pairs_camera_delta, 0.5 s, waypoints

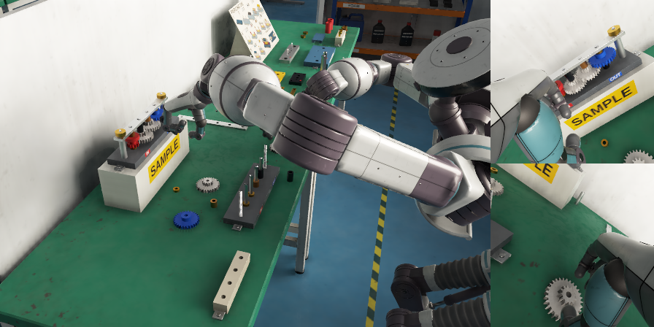R 123 -81 1671, -6 83 56, -95 -21 22, 32, tips 24 22 137, 24 94 139, 9 54 93. L -177 -76 1347, -7 82 56, 95 23 -22, 16, tips 25 -32 134, 25 -84 135, 8 -55 93. Base. Camera 877, 0 -84 -55

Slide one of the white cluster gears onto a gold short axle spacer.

R: position x=+0 y=+18 z=+12 grip=-9 thumb thumb_x=+1 thumb_y=+4 thumb_z=-4 index index_x=+2 index_y=-8 index_z=-4 middle middle_x=+0 middle_y=+0 middle_z=-1 | L: position x=+0 y=+0 z=+0 grip=+1 thumb thumb_x=+0 thumb_y=+0 thumb_z=+0 index index_x=+0 index_y=+0 index_z=+0 middle middle_x=+0 middle_y=+0 middle_z=+0 | base forward=+0 left=+0 turn_left=+0.0
